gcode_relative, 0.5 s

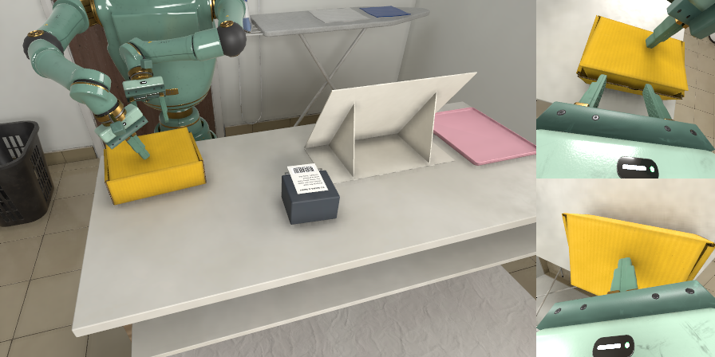R 622 -40 885, -7 34 -94, 52 -79 -32, 0. L 487 -23 910, 71 16 -69, 22 -98 0, 64. Base. Camera 1430 157 1400, -77 13 -62, 17 99 -1

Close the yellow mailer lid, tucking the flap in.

T1 G91 G1 X-1.7 Y-0.7 Z-3.0 A0.0 B0.0 C0.0 S0.2
T2 G91 G1 X-0.4 Y0.0 Z0.5
